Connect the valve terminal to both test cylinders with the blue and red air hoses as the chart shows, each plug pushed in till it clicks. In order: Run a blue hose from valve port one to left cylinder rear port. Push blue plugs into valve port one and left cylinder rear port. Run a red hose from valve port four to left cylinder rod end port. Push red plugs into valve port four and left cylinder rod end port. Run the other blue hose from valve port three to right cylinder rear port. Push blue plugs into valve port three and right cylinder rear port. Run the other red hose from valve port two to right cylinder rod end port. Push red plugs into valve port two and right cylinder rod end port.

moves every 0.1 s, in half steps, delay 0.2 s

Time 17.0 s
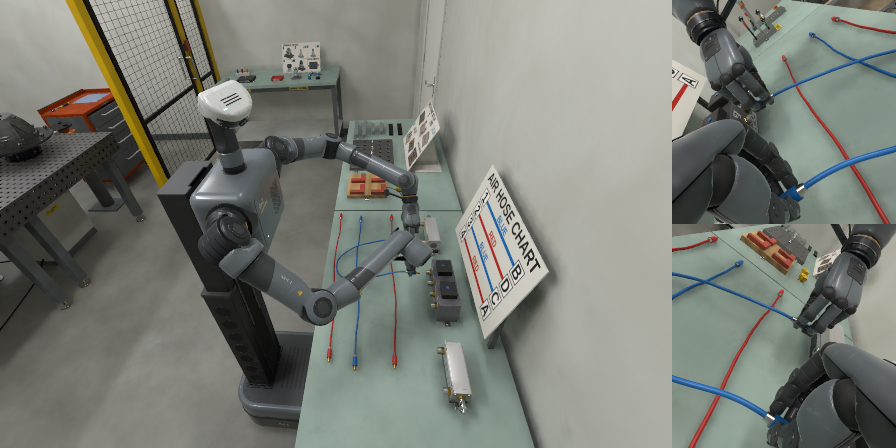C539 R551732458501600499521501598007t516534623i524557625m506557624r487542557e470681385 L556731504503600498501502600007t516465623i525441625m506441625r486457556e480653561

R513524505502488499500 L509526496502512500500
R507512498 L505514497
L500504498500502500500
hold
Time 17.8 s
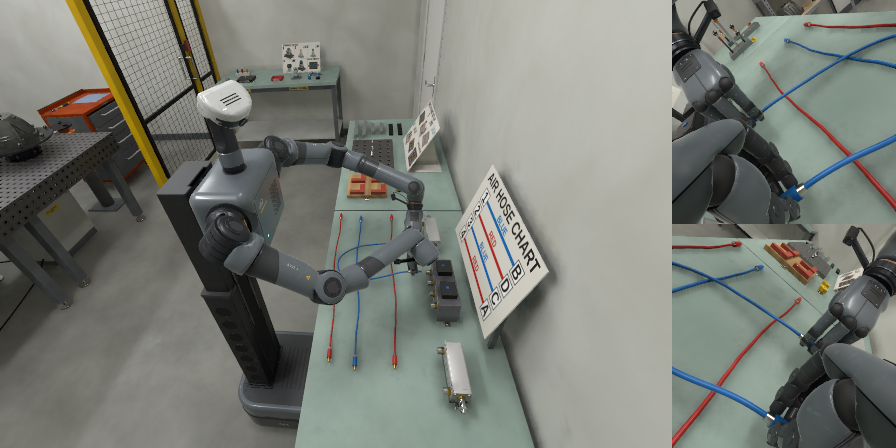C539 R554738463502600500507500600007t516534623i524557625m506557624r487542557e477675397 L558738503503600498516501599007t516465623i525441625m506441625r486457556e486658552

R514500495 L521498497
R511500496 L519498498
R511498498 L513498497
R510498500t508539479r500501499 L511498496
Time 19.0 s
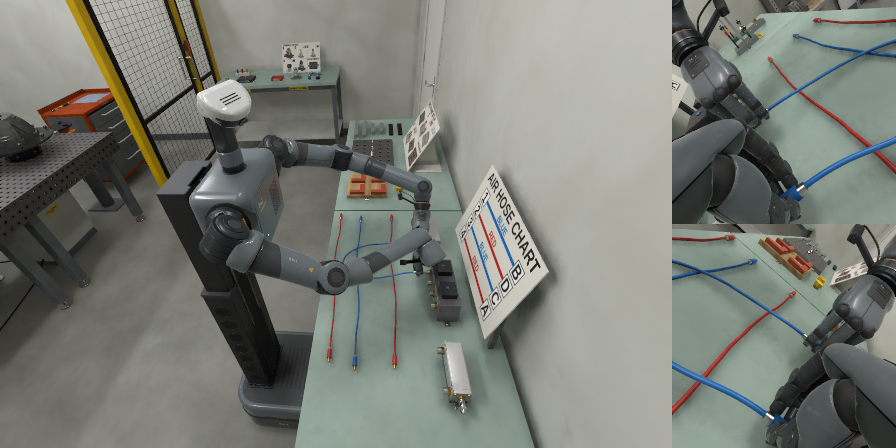C539 R559738461501600500508500600007t517534623i524557625m506557624r486543556e480671401 L565737502501600499514501599007t517465623i525441625m506441625r486457556e491658544

R515500497 L515500497
R514500495 L515500499
hold
L515500499
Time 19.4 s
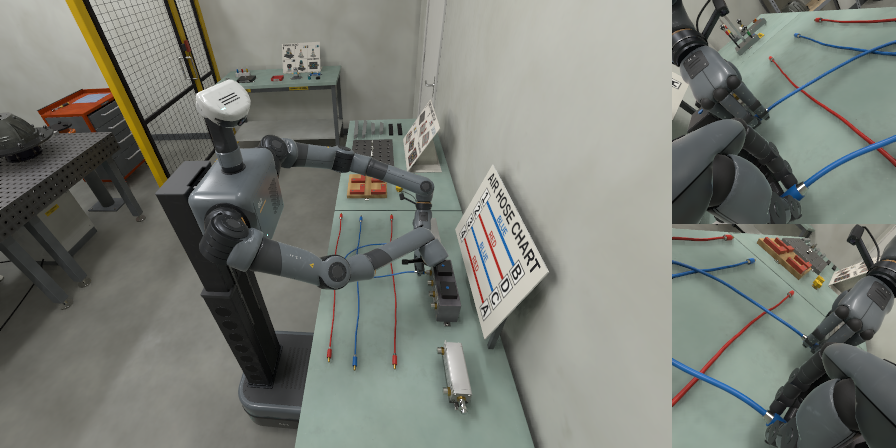C539 R560738462501600500508500600007t518534623i524558625m506557624r486543556e482669404 L566737502500600499514501599007t517465623i525440625m506442625r486457556e493658541

hold
R512502495
R504504499500500500500 L504504499500500500500
hold
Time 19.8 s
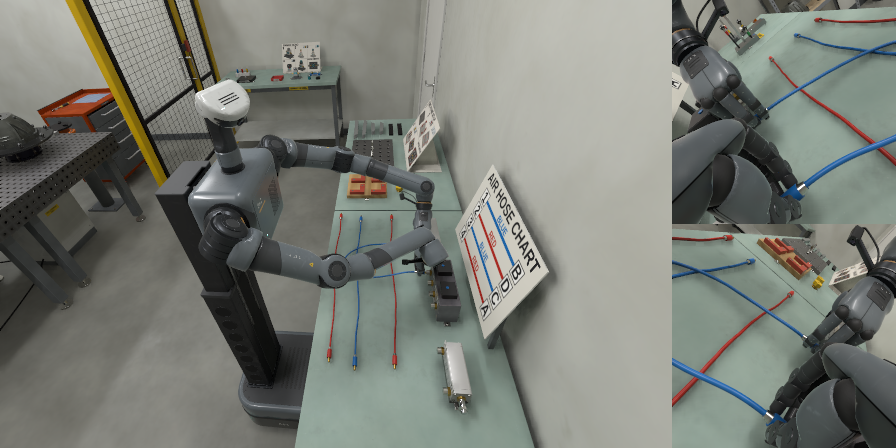C539 R560738461501600500508500600007t518534623i524558625m506557624r486543556e482668404 L566737502500600499514501599007t518465623i525440625m506442625r486457556e493658540

Rt505539479m500483490
hold
Lt505461480i498522490
R502502499 L502502499
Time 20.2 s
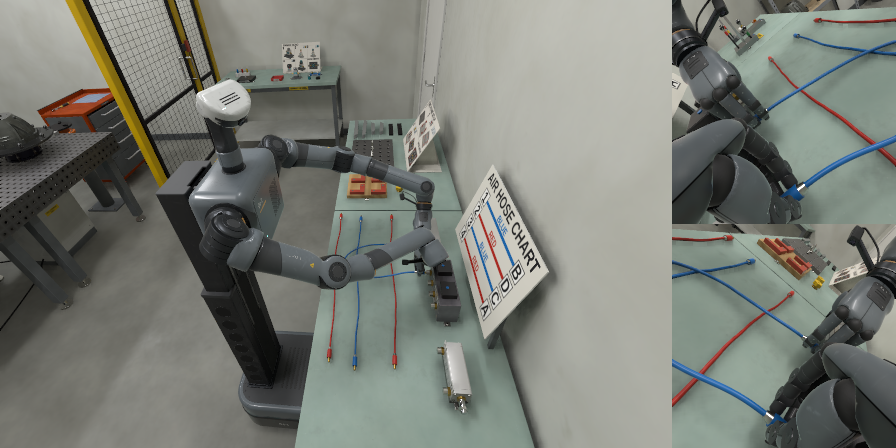C539 R560738462501600500508500600007t518534623i524558625m506557624r486543556e482669404 L566737502500600499515501599007t517465623i525441625m506442624r486457556e493658540

hold
R504502499
hold
Rt504530487i499482492m500487493 Lt504469486i499517493m500515492
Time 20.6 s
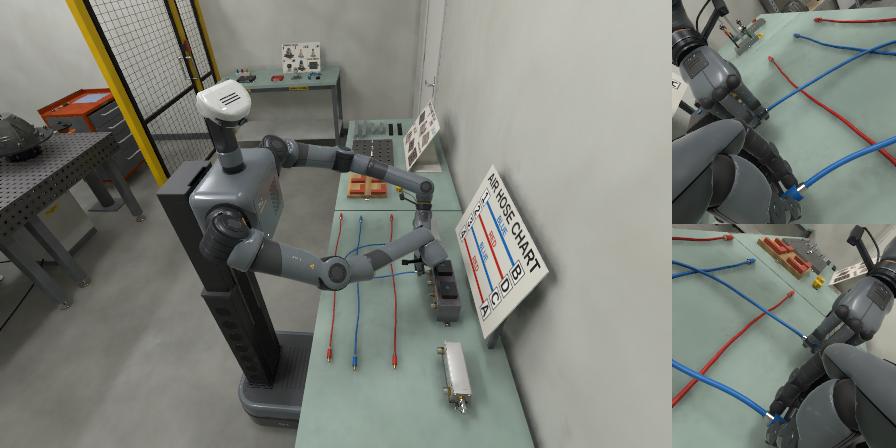C539 R560738462501600500508500600007t517534623i524558625m506557624r486543556e481669403 L566737502500600499514501599007t517465623i525441625m506442624r486457556e493658541

Rt501511497i499494498m500495498 Lt501489497i500506498m500505498
Rt500499500i500501500m500501500 Lt500501500i500499500m500499500
Rt500499500i500501500m500501500 Lt500501500
Rt500499500i500502500m500502500 Lt500501500i500498500m500498500
Rt500499500i500502500m500502500 Lt500501500i500498500m500498500
Rt499496499i501507499m500506499r500499502 Lt500505499i501494500m500494500r500501502
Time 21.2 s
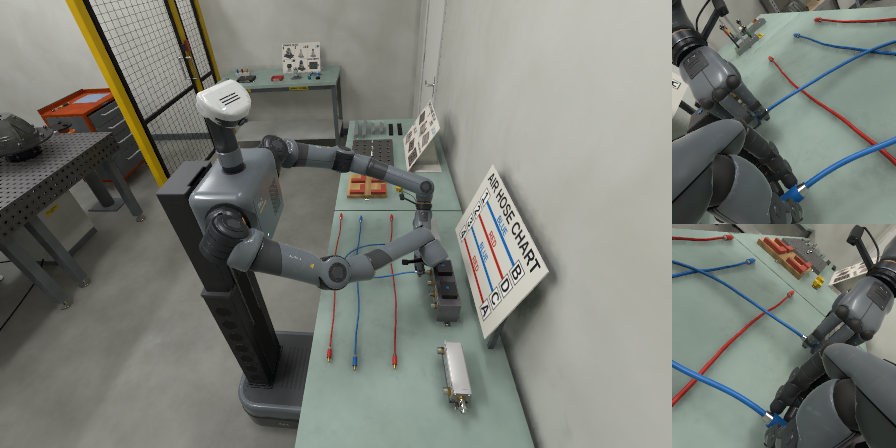C539 R560738462501600500508500600011t518531624i525559625m506558624r486543556e481669403 L566737501500600499514501599012t517468624i525439625m506440625r486457556e493658541

Ri501506500m500506500r500499505 Lt499505499i500496500m500495500r500503504
Rt499497500i500504500r500499505 Li500498500m500497500r500502508
Rt499500501r500499505 Lt500501500
R498502500i500499499r500499505 Lt500499500r500501506
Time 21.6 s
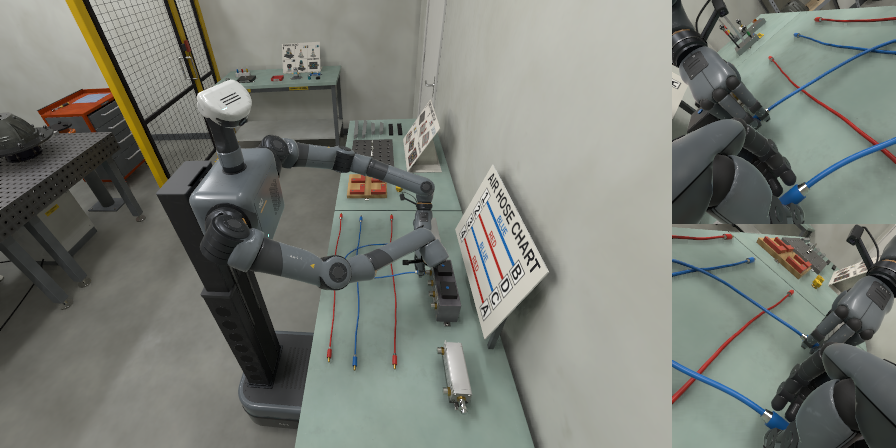C539 R560738461501600500508500600020t517528623i525565625m506563624r487542558e482669404 L566737501501600498515501599020t517471623i525434625m506435625r487459558e493658541

R492502498r500499504 L491500502r500500506
R486504497t500501500r500499503 L483502504500500498500r500500507
R484504496 L481502504r500499503
R484504498500500502500r500500501 L481500504r500499499
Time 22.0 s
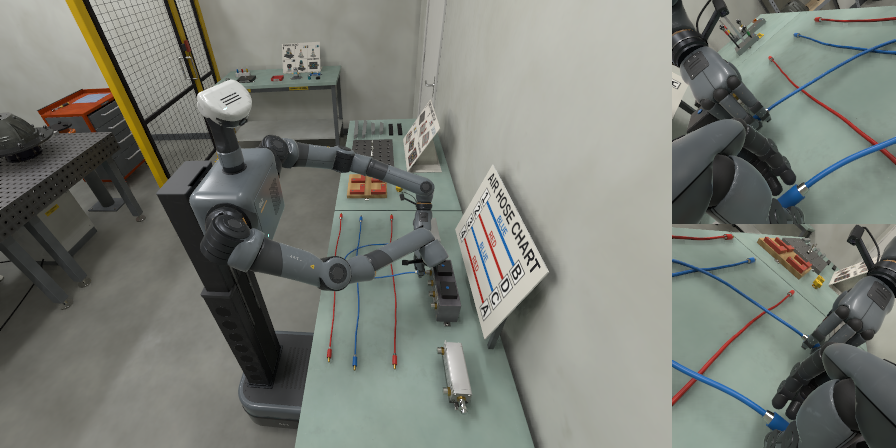C539 R560739461501600500508500600021t517528624i525565624m506565624r487541565e481670403 L565737502501600498514501599021t517472623i525435625m506435625r487461566e492658542

Rr500500501 L487500501r500500497
hold
R500500500 L500500498500500500500
Rt500504499i500499500m500498500 Lt500498500i500503500m500503500
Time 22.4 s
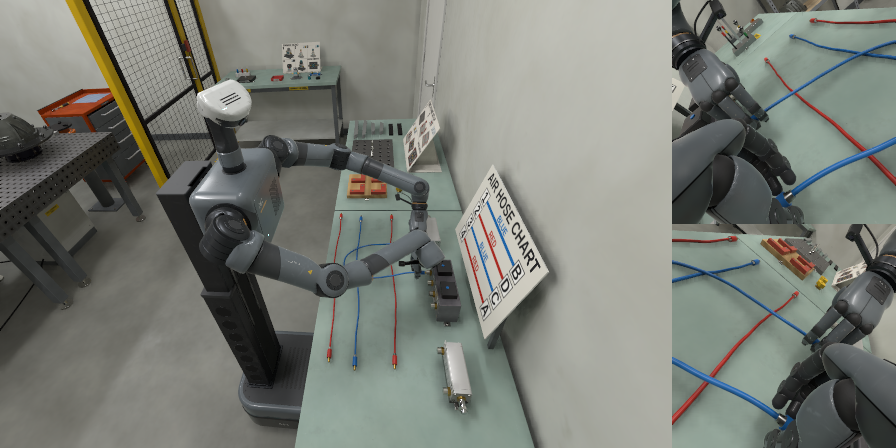C539 R557740461500600500508500600020t517528624i525565624m506565624r487540566e479672400 L562738502502600499514501599021t517472623i525435625m506435625r487459568e489658547

Rt500506499i500497500m500495500 Lt500496500i499506500m500505500
Rt500505500 Lm500505500
Rt500504500i500496500m500495500 Lt500497501i499506500m500505500
Rt500503500i500496500m500499500 Lt500497501i499506500m500505500
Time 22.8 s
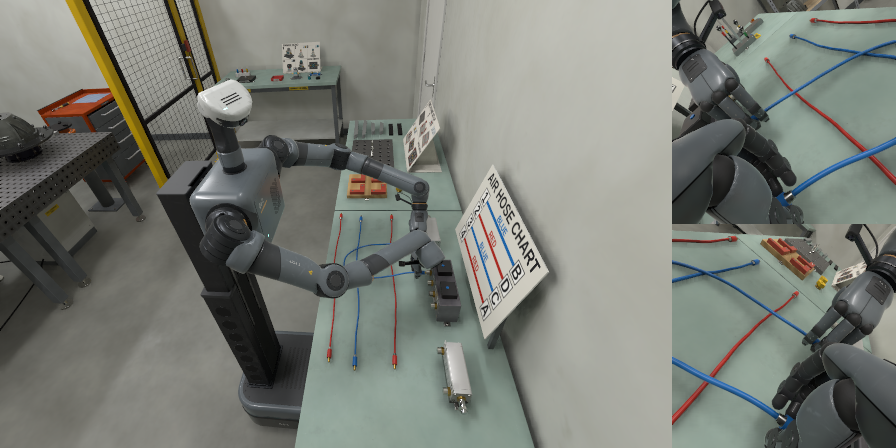C539 R557740461500600500508500600016t517531623i525564624m506563624r487540567e479672400 L562738502502600499514501599017t517470623i525437625m506437625r487460567e489658547

Rt500499500 Lt500496500i499506500m500500499
Ri500496500m500501499 Lt500501499i499506499
Ri500496500 Lt501482494i499509496m500510496r500500498
Ri500496500 Lt504468487i499516493m500517493r500500497
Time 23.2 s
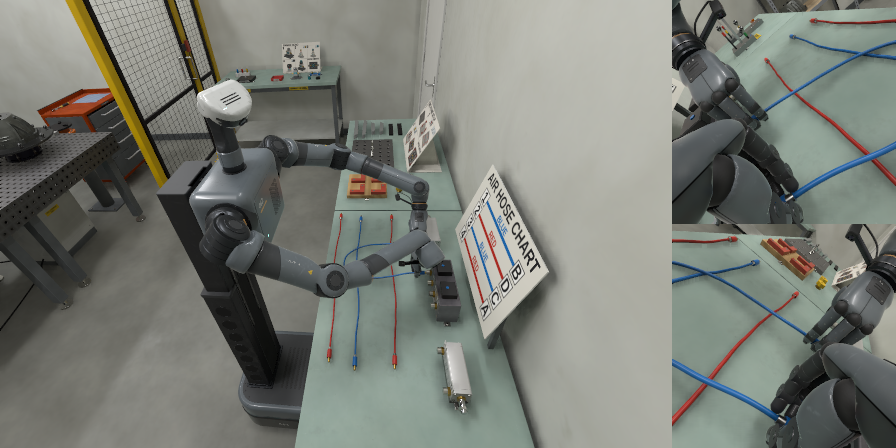C539 R557740461500600500508500600011t517533624i525559624m506562625r487540567e479672400 L562738502502600499514501599010t517468624i524444625m506440625r487460567e489658547

R502500500t500502500i500501500 L502500500t503470489i499514494m500515495r500500497
R504500499t501514496i500495498m500494498r500500498 L506500501t503471488i499514494m500514494r500500497
R509500498t502521493i499491497m500491497r500500497 L510502500t504468485i499516492m500516492r500500497
R515500497i499491497m500491497 L515502499t504464482i498519491m500519490r500500497
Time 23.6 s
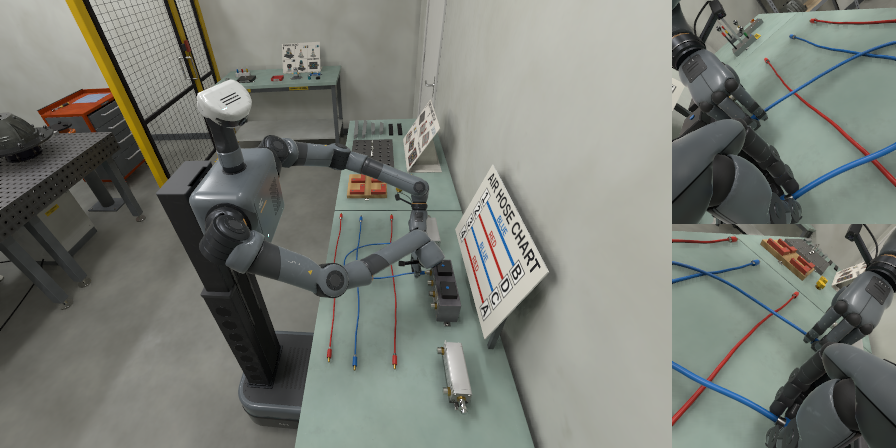C539 R557739461500600500508500600011t517532624i524557625m506562624r487540567e479672400 L562738502502600499514501599006t517466624i524445625m506442625r487460565e489658547

R519500498t502522491i499489496m500490496r500500497 L520502501t505461480i498521490m500520489r500500497
R523500497t503526489i499486494m500488494r500500497 L525502500t505460478i498522489m500521488r500500497
R526500496t503530486i499484493m500486493 L529502499
R528500494t503533484i499482492m500484492r500500497 L531504499m500522488r500499498
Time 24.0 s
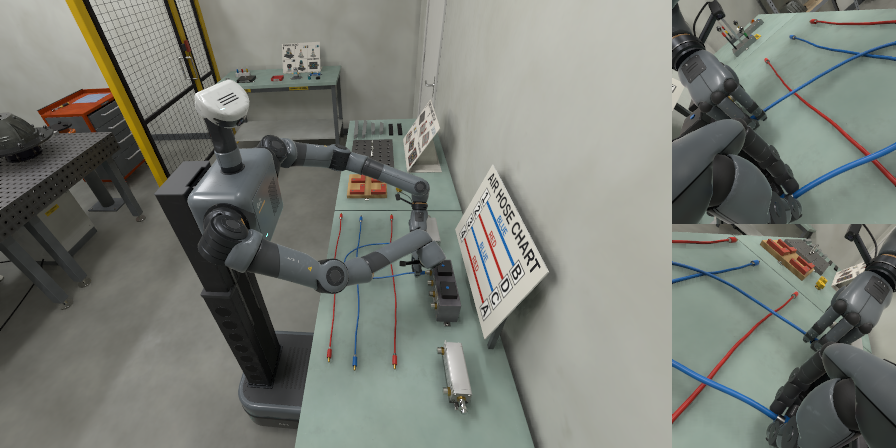C539 R557739461500600500508500600007t518536623i524557625m506560624r487540564e481670402 L562738502501600499515501599005t518465623i524445625m506442625r487460561e490658545

R529502492t503536481i498480491m500482491 L533502498
R526502494t504537479i498479490m500481490r500500497 L529502499
Rt504537479r500501497 Li498523489r500499498
R524502493499502498500
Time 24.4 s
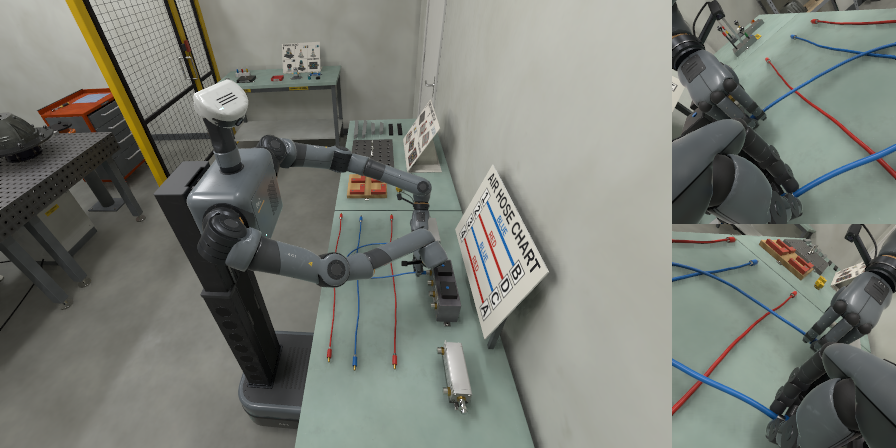C539 R559739461499600500508500600005t519537623i524557625m506560624r487540560e482668405 L563737502500600499515501599004t519464623i524444625m506442625r487459558e492659542

R517502496 L519504498
R509502498t504537479i498478490m500480490r500501499 L508504500
R498502500 L500502500
R491502502 L494502501
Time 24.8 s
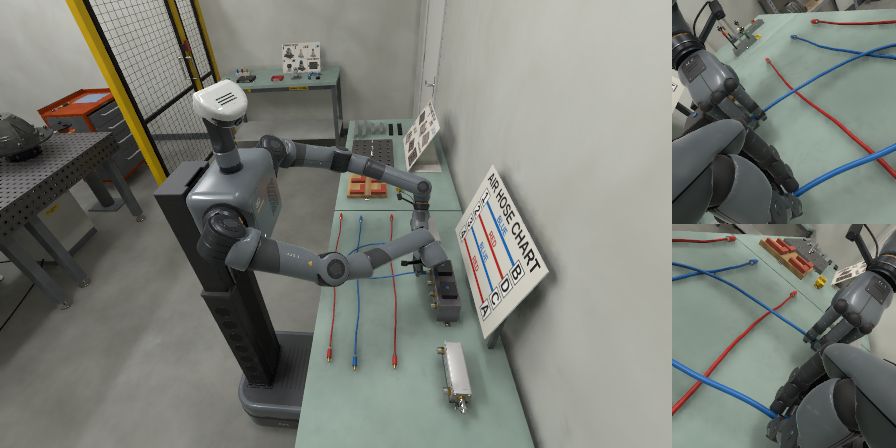C539 R559739461500600500508500600004t519538623i524557625m506560624r487541557e482668405 L563737502501600499515501599004t519464623i524444625m506442625r487458557e491659542

R490502500 L494502501
hold
R494502501
R493502502 L496502501
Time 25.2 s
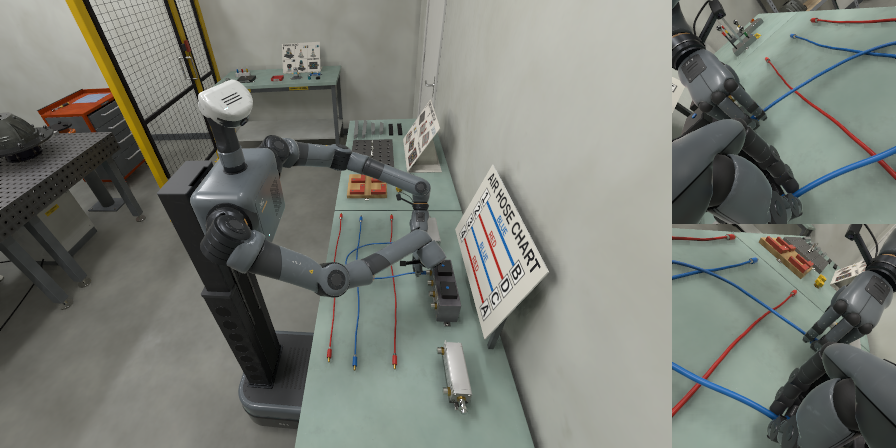C539 R558739461501600500509500600004t518538623i524556624m506560624r487542557e479672400 L563737502502600499515501599004t519464623i524445625m506442625r487458556e489658546

R498498500500500500500 B500500500
hold
hold
hold
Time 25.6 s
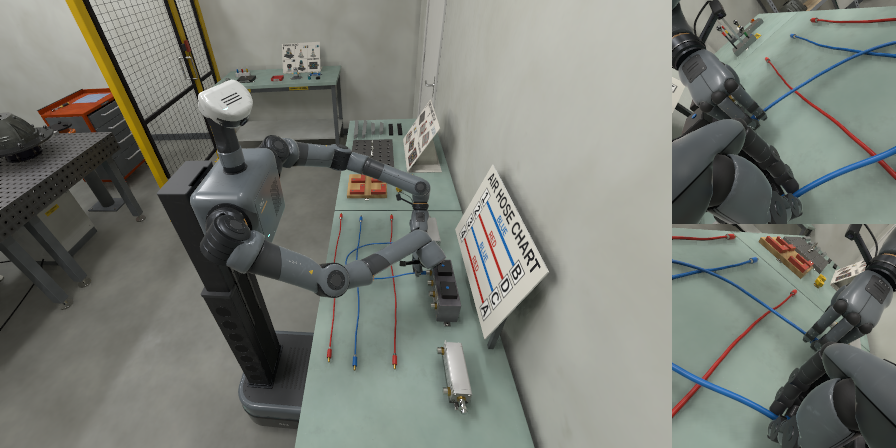C539 R558739461501600500509500600004t518538623i524556625m506560624r487542557e479672400 L563737502502600499515501599004t519464623i524445625m506442625r487458556e489658546

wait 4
Rt505537480r500501500 Lt504461479r500499500
Rt504532484i499482492m500482491r500500501 Lt503465483i498519491m500518490r500499501
Rt501515494i500494497m500492496r500499505 Lt500483493i500506496m500507495r500501505
Rt499496500i501506500m500503499r500498507 Lt498503500i501491500m500495499r500502508
Rt499490501i501510500m500506500 Lt498509500i501488500m500492499r500500507
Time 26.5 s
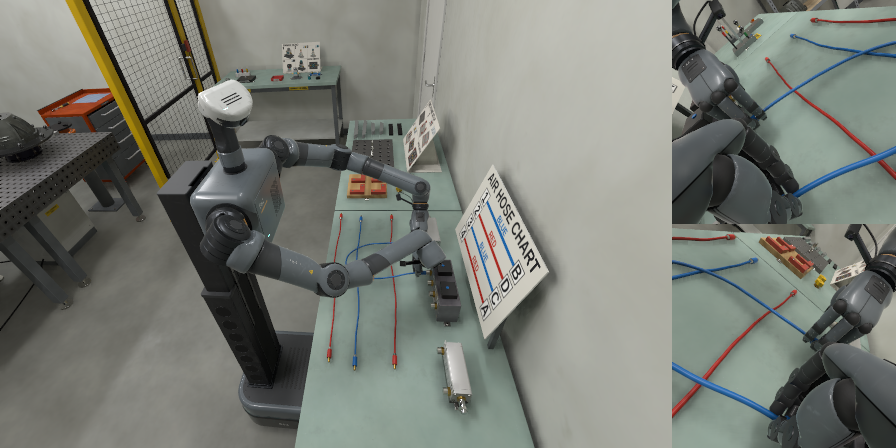C539 R558739461501600500509500600004t518538623i524556625m506560625r486542557e480672400 L563737502502600499515501599004t519464623i524445625m506442625r486457557e489658546

Rt499488501i501510500m500506500r500499506 L496500499t498511501i501489500m500492500r500500506
Rt499489501 Lt499510501i501494500r500501503
R502500500t500496500i500502500 Lt500504501i500499500m500498501
Rt500501500m500499500 Lt501500500
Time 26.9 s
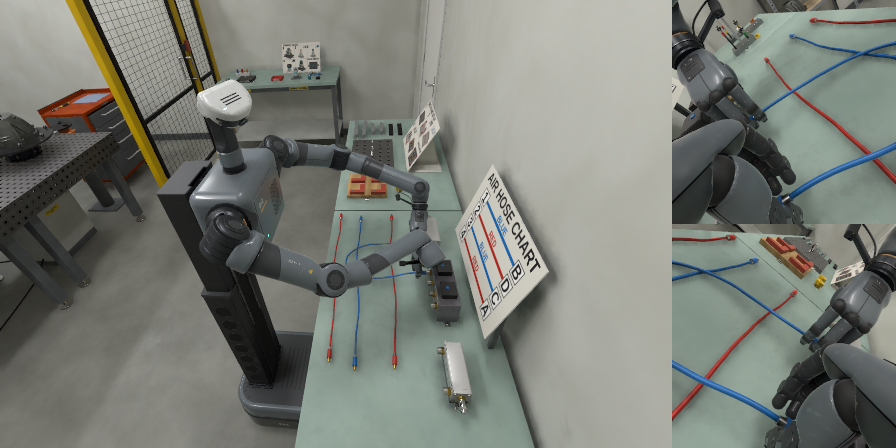C539 R558739461501600500509500600022t517528623i525566624m506566624r487540565e479672400 L562738502502600499515501599022t517472623i525433625m506434624r487459566e489658546

R494490501500502500500t500502500i500499500m500499500 L496490501500496500500t500498500m500501500
R484476498500504500500 L488476505500494500500
R470464489500516500500 L478466515500482498500
R455458475500534500500 L465460527500468498500
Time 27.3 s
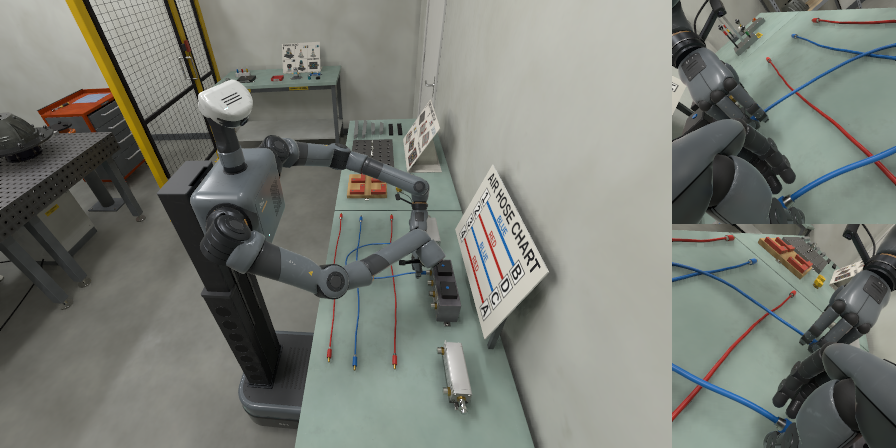C539 R557738461500600500510500600023t517527623i525567624m506566624r487540567e479673399 L562736502502600499513501599024t517473624i525433625m506433625r487460566e489658548

R447464454500544500500 L460466538500456500500
R451476439502550500500 L467478544498450501500
R458488424502552500500 L478490548498450501500t500501500m500499500
R466498412500552502500 L487498553498450500500m500500501e452462544
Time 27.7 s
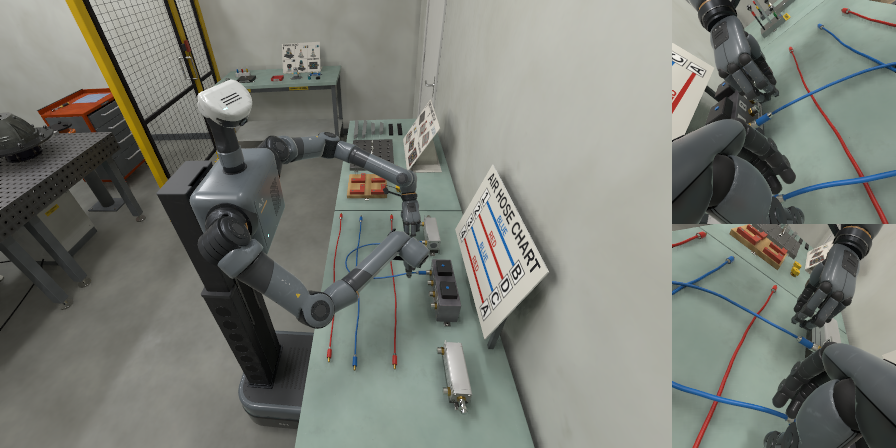C539 R548730453501600499535500594023t517527623i525567624m506566624r487540567e469682384 L555729509503600500487500599023t517473624i525433625m506433624r487460566e479652562

R470504402500552502500 L493504556500450500500i500499500m500499500
R471506396500552500500 L494506558500448500500i500499500m500501500
R472508395500552500500 L496508559500448500500t500501500m500499500
R469510396500552502500 L496508559500450500500t500500499m500500499
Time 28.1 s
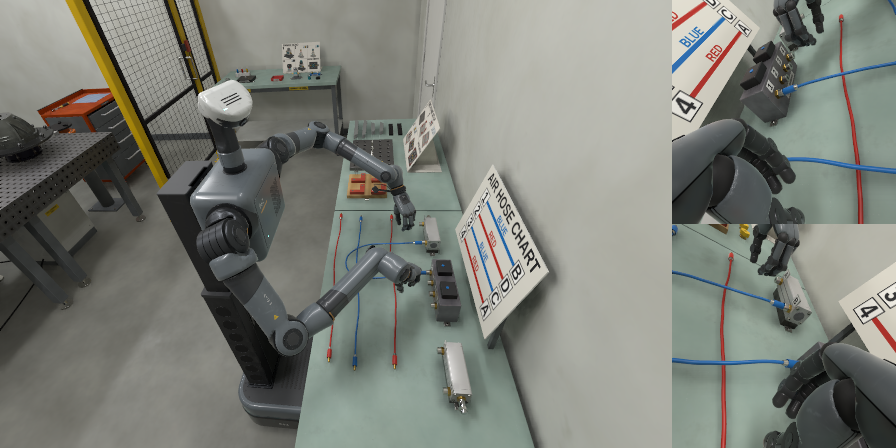C539 R540729434500600500568500573023t517527623i525567624m506566624r487540567e451690371 L552729521502600500451501587024t517474624i525433625m506433625r487460566e468645572

R471514396498554501500 L497510563500448500500t500501500i500499500m500498500
R474516395498552500500 L494516567500448500500i500500499m500499500
R473520397498552500500 L492520568500450500500i500499500
R472522401500552502500 L490524569500450498500t500501500
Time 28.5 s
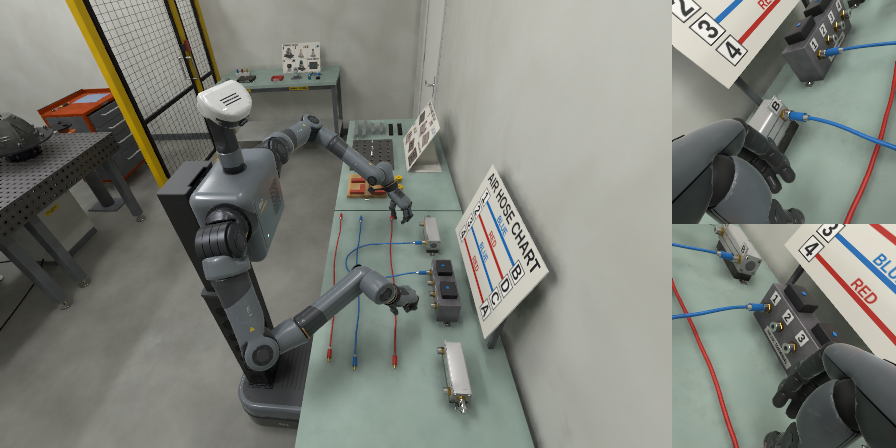C539 R534731411500600500591500541023t517527623i525567624m506566624r487540567e433693364 L551731535502600501421501562026t517474624i525432625m506432624r487460566e461639576

R472526411500550502500 L489526571500450498500
R473530422498544500500 L488526569500456500500
R478530435498536500500 L490524559500464500500
R484524453498526500500 L492522543500474498500
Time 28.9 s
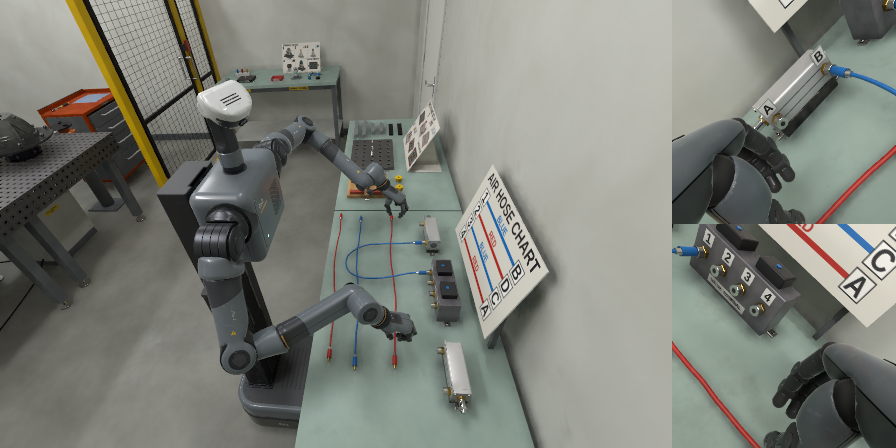C539 R527736390500600500600500505023t517527623i525567624m506566624r487540567e418696365 L548736550501600502404501529028t516475624i526431625m506432625r487460566e453641579

R491516475500514502500 L494516525500484498500
R498506491500506502500
R500502498
hold
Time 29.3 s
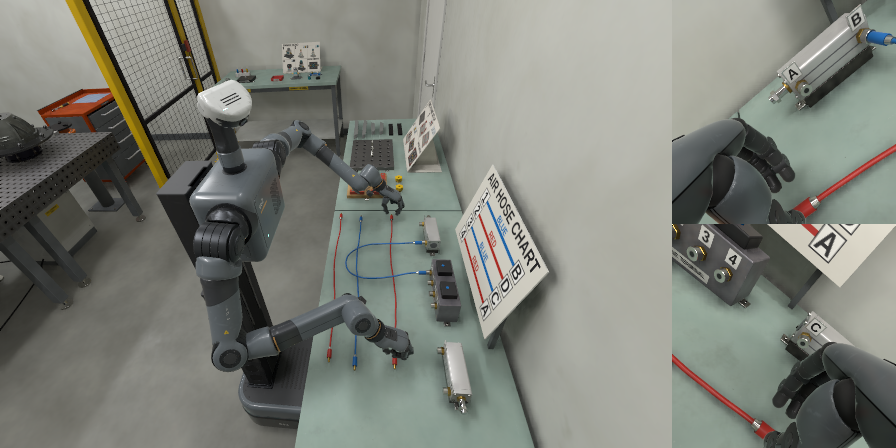C539 R524740382500600500599500489023t517527623i525567624m506566624r487540567e412697367 L547740558502600502401501513028t516476624i526431625m506432625r487460566e448646580

hold
hold
R502518499500504500500 L500514500
R505534495500508500500 L500530502
R505536495 L500536502
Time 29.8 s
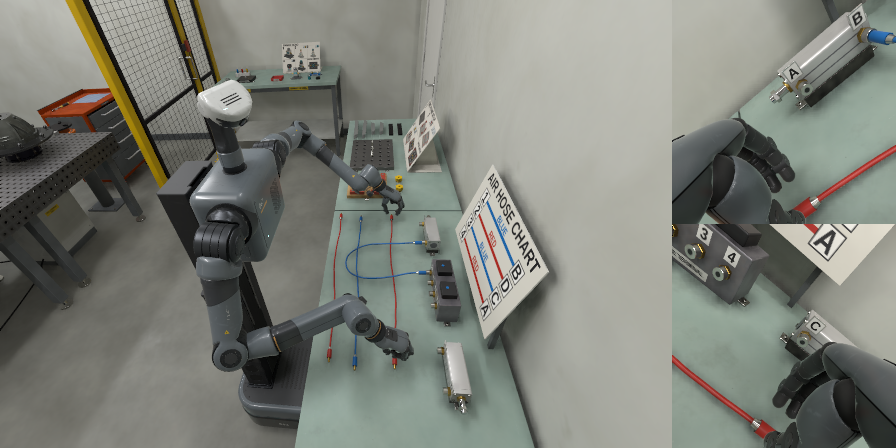C539 R524741382499600500599500488023t517527623i525567624m506566624r487540567e412697367 L547740558502600502401501513028t516476624i526431625m506432625r487460566e448646580

R505528497 L500534502
R502520499 L500524502
R500514500 L500514500
R500508500
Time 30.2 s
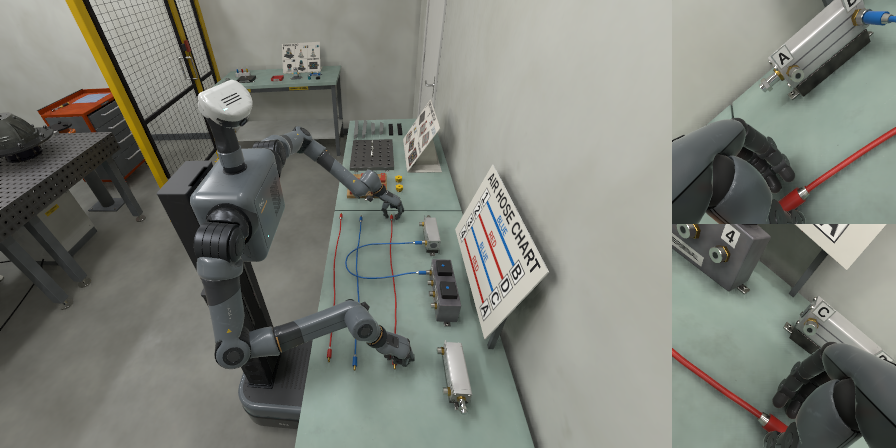C539 R525748381499600500599501485023t517527623i525567624m506566624r487540567e413698370 L547747558501600502401501513028t516476624i526431625m506432625r487460566e448652578

hold
Lt501500500
Rt500502500i500498500m500497500 Lt501497500i500503500m500503500
Rt500504500i500496500m500495500 Lt501495500i500505500m500505500
Rm500495500 Li500505500m500505500
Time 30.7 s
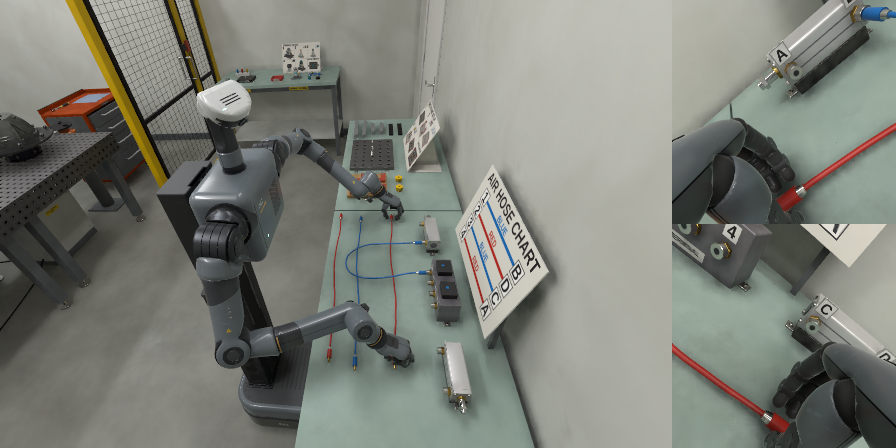C539 R525749381499600500599501485023t517527623i525567624m506566624r487540567e413698370 L547748558502600502401501513028t516475624i526431625m506432625r487460566e449653578

Rt500505500i500496500m500495500 Lt501494500i499505500m500505500
Rt500505500i500496500m500495500 Lt501495500i499505500m500505500
Rt500505500i500496500m500495500 Lt501494500i499505500m500505500
Rt500501500i500496500m500499500 Lt500494500i499506500m500505500
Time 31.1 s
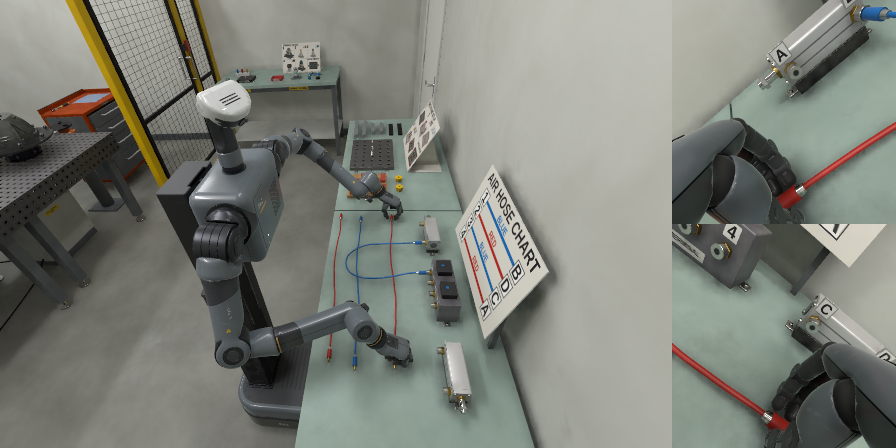C539 R525749381499600500599501485016t517529624i525563624m506561625r487540567e413698370 L546748558502600502401501513020t516473624i525436625m506437625r487460566e449653578

Ri500495500 L502506500t500493500i499506500m500505500
Rt500504499i500499500m500498499 Lt500497499i500501499m500501499
Rt502519494i500494497m500491496r500500499 Lt502481494i499507497m500507496r500500499
Rt504534486i499487494m500484492r500500497 Lt504466485i499514493m500513492r500500497
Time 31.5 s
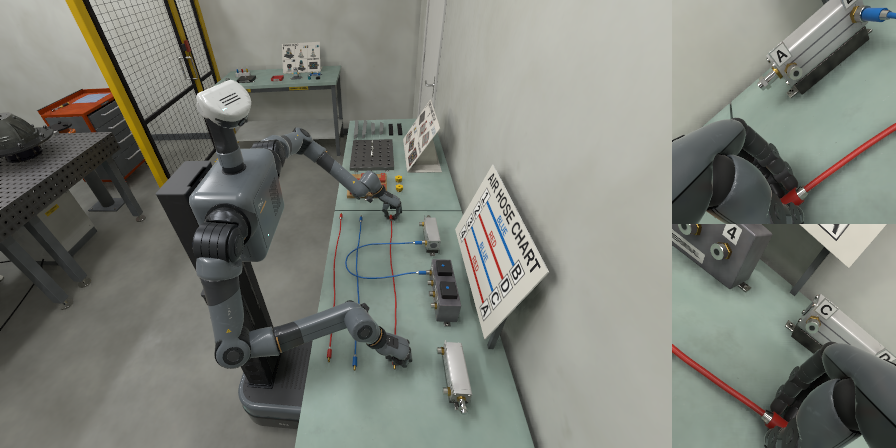C539 R525749381499600500599500485012t516530624i525559625m506559625r487540567e413698370 L546748558502600502401501513012t516470625i524442625m506442625r487460566e449653578

Rt506543478i498481491m500480489 Lt506457478i498520491m500519490
Rt506541479i498480491r500500497 Lt506460479m500519490r500500497
R502500500t506540479r500500497 L502502500t507460479i498521490m500519489r500500497
R503486503500496500500r500500497 L502488499500504502500r500500497
